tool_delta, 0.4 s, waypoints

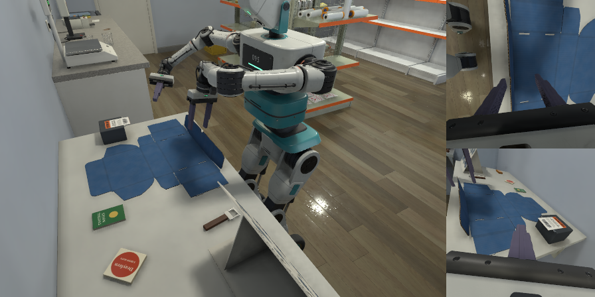R -366 610 1320, -12 35 -93, -99 -14 7, 0. L -123 629 1065, -20 97 -12, -78 -24 -57, 70. Base. Camera 1522, -1 58 81, 100 1 0

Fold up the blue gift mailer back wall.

R500537513492500521500 L500486503498498516500
